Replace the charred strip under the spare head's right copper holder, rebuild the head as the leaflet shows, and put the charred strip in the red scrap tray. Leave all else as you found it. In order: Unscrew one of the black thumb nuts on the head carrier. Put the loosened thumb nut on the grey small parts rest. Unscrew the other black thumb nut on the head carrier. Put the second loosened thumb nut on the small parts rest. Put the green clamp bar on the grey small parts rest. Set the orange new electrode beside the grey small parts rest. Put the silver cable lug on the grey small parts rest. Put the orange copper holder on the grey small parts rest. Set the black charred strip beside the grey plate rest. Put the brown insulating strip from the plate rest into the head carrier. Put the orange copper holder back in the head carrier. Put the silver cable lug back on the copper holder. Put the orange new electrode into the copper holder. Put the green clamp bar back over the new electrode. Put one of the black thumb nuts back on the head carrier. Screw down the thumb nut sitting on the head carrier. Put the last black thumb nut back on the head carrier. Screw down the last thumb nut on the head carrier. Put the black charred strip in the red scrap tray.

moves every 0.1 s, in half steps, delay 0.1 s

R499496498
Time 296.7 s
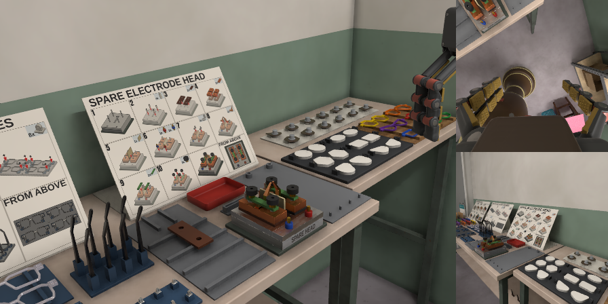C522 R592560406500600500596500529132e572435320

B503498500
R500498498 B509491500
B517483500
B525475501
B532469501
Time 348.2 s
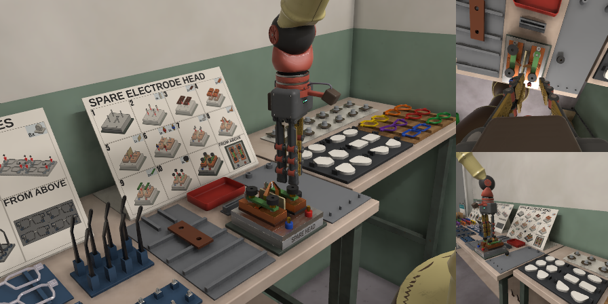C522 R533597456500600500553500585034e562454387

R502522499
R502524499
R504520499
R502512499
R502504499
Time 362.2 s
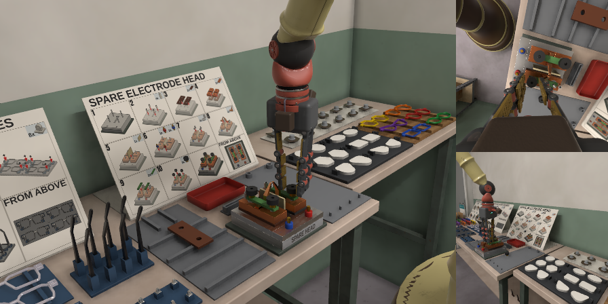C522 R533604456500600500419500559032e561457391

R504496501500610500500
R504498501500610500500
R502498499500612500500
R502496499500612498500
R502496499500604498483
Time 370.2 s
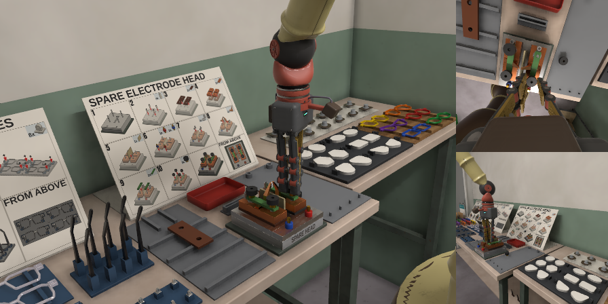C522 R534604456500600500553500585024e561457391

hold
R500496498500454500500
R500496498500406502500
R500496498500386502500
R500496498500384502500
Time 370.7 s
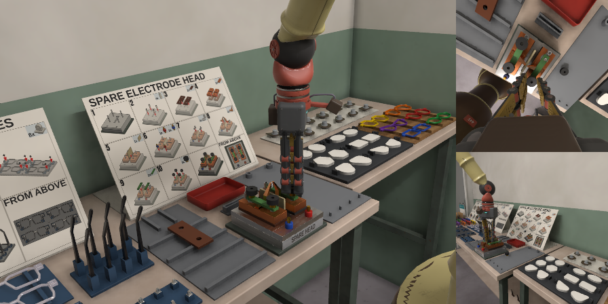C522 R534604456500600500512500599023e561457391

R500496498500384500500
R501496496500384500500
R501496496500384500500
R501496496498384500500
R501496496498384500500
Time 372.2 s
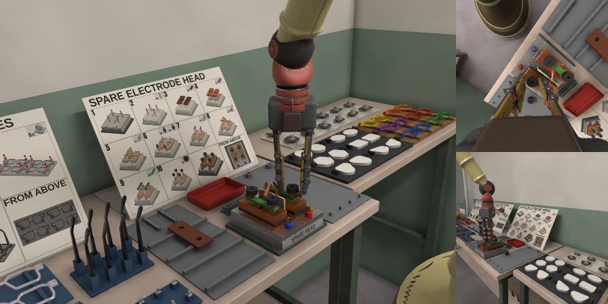C522 R533604456501600500402501522032e560456391

R502498499500612500500
R502496499500612500500
R502496499500610500500
R502496499500610500500
R502498499500612500500
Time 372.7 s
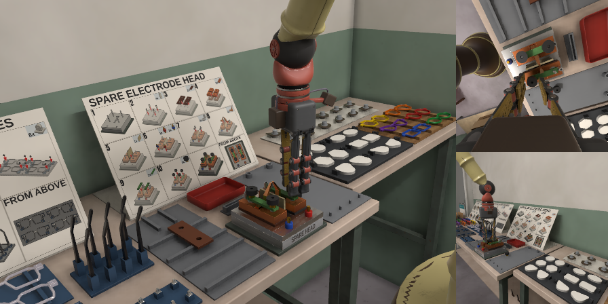C522 R534604456500600500469500595032e561457391

R502496499500612500500
R502496499500604500483
R502496499500572500500
R502498499500536500500
R502498499500512500500
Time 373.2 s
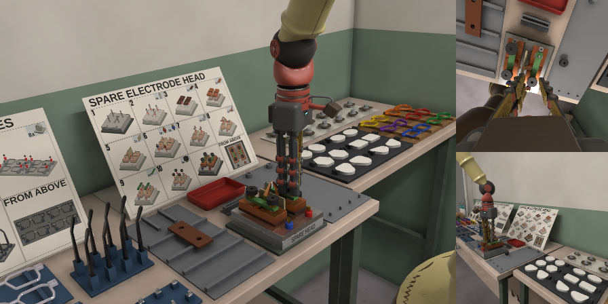C522 R534604456500600500551500586032e561457391

hold
R502496499
hold
hold
hold
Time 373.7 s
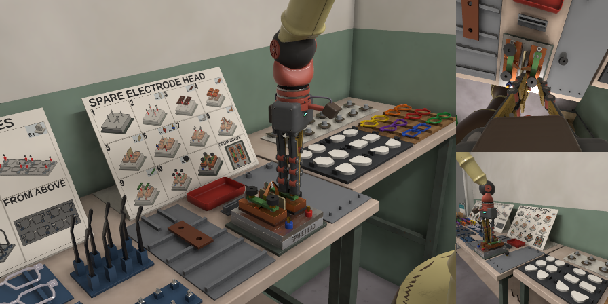C522 R534604456500600500553500585023e561457391

R502496499500452500500
R502496499500404500500
R502496499500388500490
R502496499500386500500
R503496497500384500500
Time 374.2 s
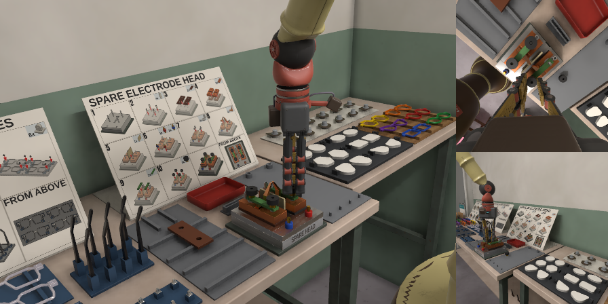C522 R534604456500600500490500599023e561457391

R503496497500386500500
R503496497498386500500
R503496497498384500500
R503496497500384500500
R503496497500394500514
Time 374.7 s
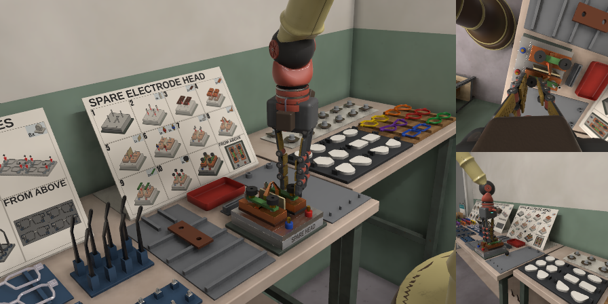C522 R533604456500600500407500538023e561457391

R502496499498434500509
R502496499498476500500
R502496499500496500500
R502496499
hold
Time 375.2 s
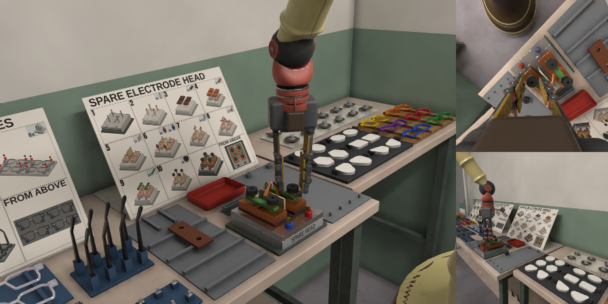C522 R533604456500600500400500498033e561457391

R502496499500508500500
R502498499500546500500
R502498500500588500500
R502496500500608500500
R502496499500612500500
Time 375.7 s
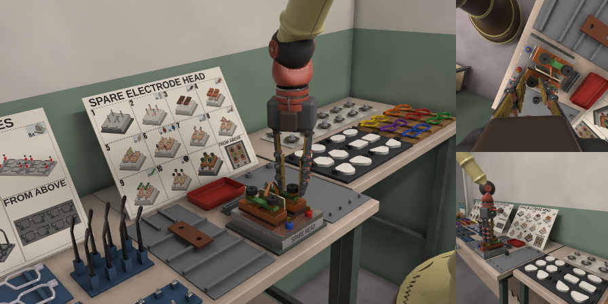C522 R533604456500600499409500541032e561457391

R502496499502612500500
R504498499502612500500
R502496499500612500500
R502496499500610500500
R502496499500610500500
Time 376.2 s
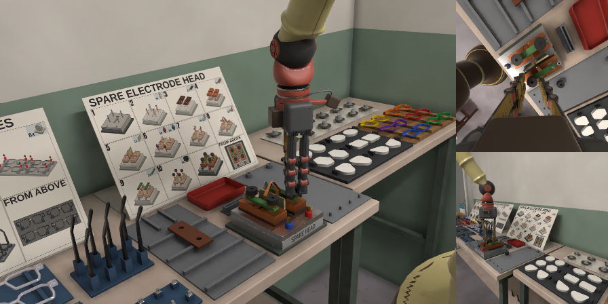C522 R533603456500600500490500600032e561457391

R502498499500606500483
R504496499500572500500
R502496499500534500500
R502496499500512500500
hold
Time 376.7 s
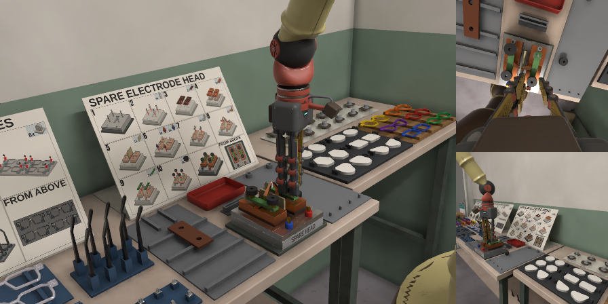C522 R534603456500600500553500585031e561457391

hold
hold
hold
hold
hold
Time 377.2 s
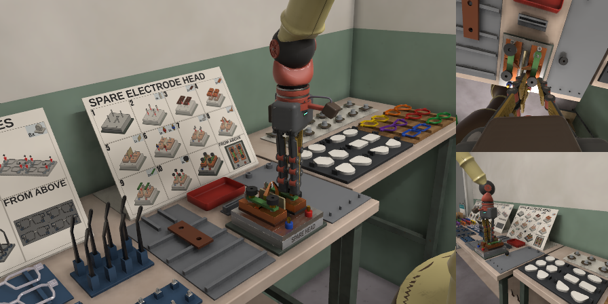C522 R534603456500600500553500585023e561457391

hold
Re496502516
hold
hold
R504496501500452500500
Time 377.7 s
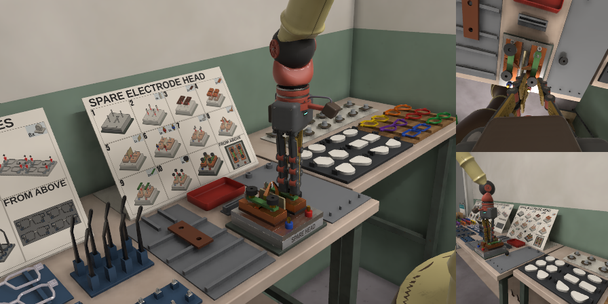C522 R534604456500600500553500585023e561456391

R502496500500404500500
R502496500500386500500
R502496500500386500500
R502496500500386500500
R502496500500384500500
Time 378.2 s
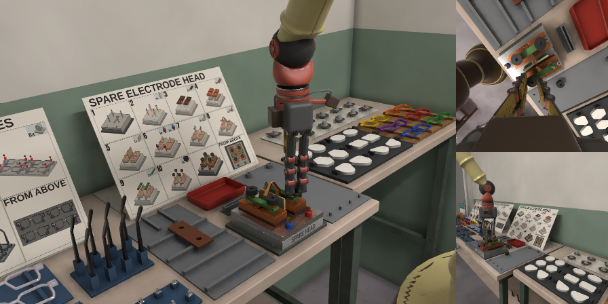C522 R534603456500600500469500595023e561456391

R502496500500384500500
R502496499500386500500
R502496499500386500500
R502496499498392500515
R502498499500432500509
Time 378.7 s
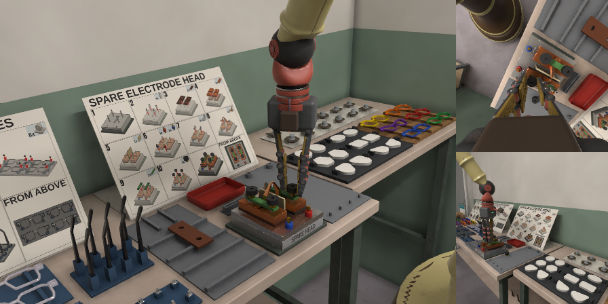C522 R534603456500600500402500518023e561456391

R502498499500476500500
hold
hold
hold
R502496499500508500500
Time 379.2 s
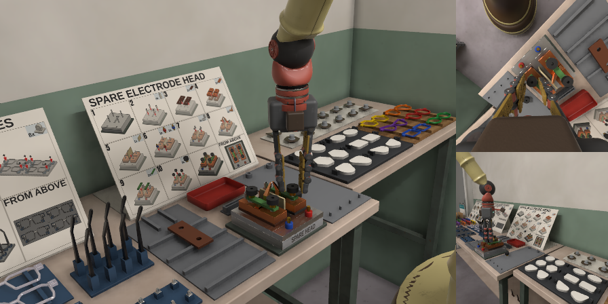C522 R533604456501600500400501498032e560456391

R502496499500546500500
R502496499500588500500
R502496499502608500500
R502496499502612500500
R502498499500612500500
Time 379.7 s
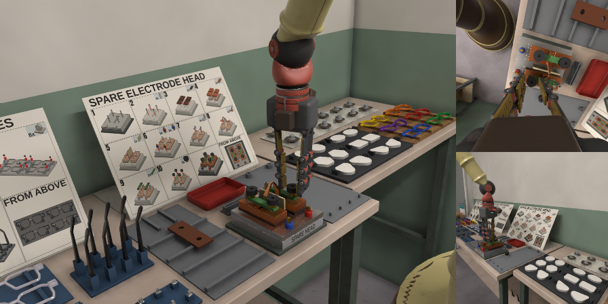C522 R533603456500600500419500559032e561456391

R502498499500612500500
R502498499500610500500
R504496499500610500500
R504496499500612500500
R502496499500606500483
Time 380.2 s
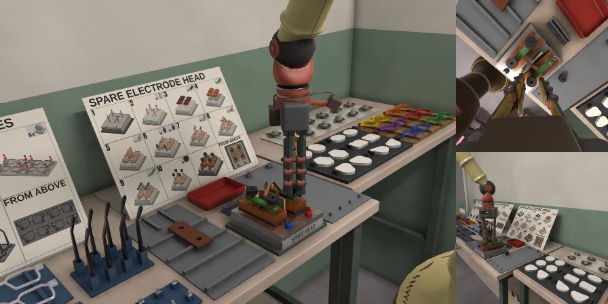C522 R534603456500600499510500599032e561457391

R502498499500572500500
R502498499500534500500
R502496499500512500500
hold
hold
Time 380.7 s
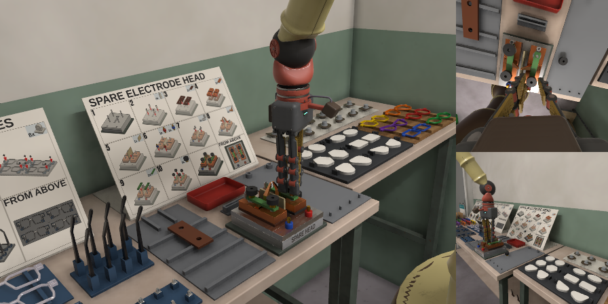C522 R534603456500600499554501584025e561457391

hold
hold
hold
R502496499502452500500
R502496499502404500490
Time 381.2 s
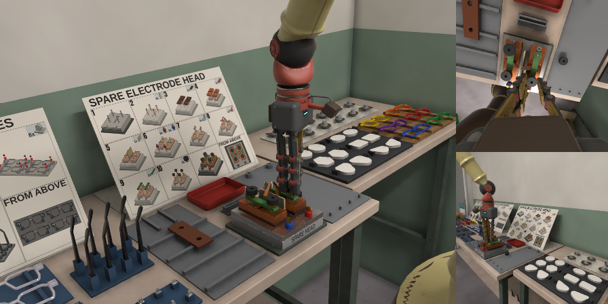C522 R534603456500600499550501587023e561457392

R502496499500386500500
R502496499500386500500
R502496499500386500500
R502496499500386500500
R502496499500386500500
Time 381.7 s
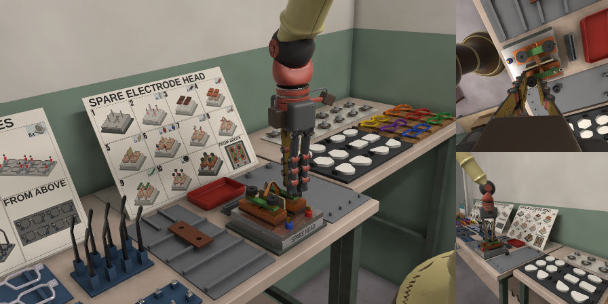C522 R534603456500600500449500586023e561457391

R502496499500384500500
R502496499500384500500
R502496499500394500515
R502496499500434500509
R502496499500476500500
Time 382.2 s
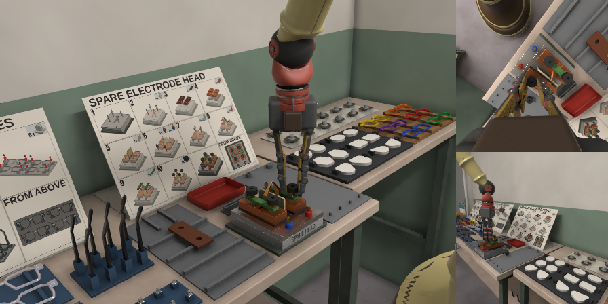C522 R533603456500600500400500503023e561456391

hold
hold
hold
R502498499500508500500
R504498499500546500500
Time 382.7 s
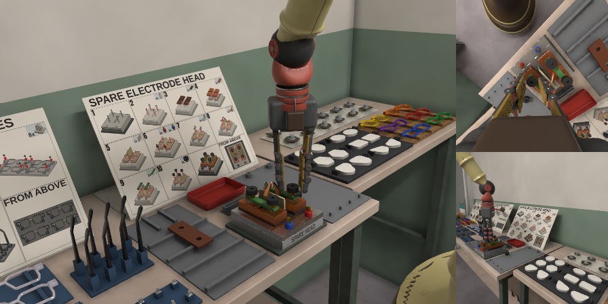C522 R533603456500600500400500499032e561456391

R504498499500588500500
R502496499500608500500
R502496499500610500500
R502496499500610500500
R502498499500612500500
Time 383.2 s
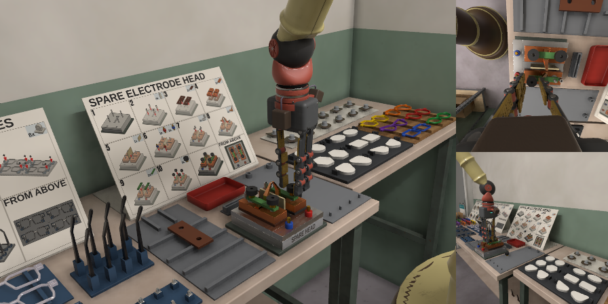C522 R534603456500600500433501574032e561457391

R502498499502612500500
R502498499502612500500
R502496499500612500500
R502496499500604500483
R502496499500572500500
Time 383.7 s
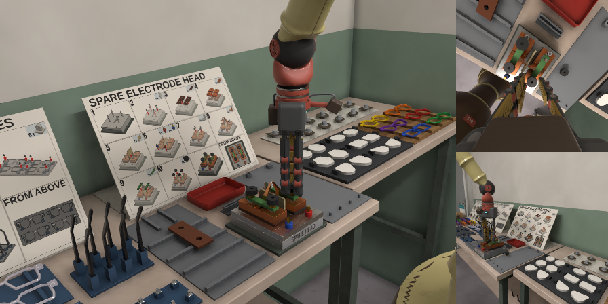C522 R534603456500600500531500595032e561457391

R502496499500536500500
hold
hold
hold
hold
